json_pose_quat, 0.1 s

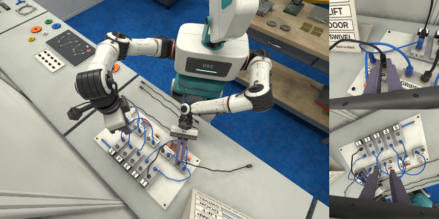R 529 -272 1215, -5 7 -100, -86 -51 0, 27. L 538 -55 926, 80 1 -60, 1 -100 0, 13. Base. Camera 737 -93 1767, -48 -9 -87, -19 98 0
{"right": {"position": [0.529, -0.272, 1.215], "rotation": [0.021, -0.869, 0.493, 0.039], "gripper": 0.027}, "left": {"position": [0.538, -0.055, 0.926], "rotation": [0.003, -0.896, -0.005, -0.445], "gripper": 0.013}, "base": [0.000, 0.000, 0.000]}

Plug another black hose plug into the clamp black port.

{"right": {"position": [0.529, -0.272, 1.214]}, "left": {"position": [0.535, -0.054, 0.923], "rotation": [0.003, -0.897, -0.005, -0.442], "gripper": 0.000}}
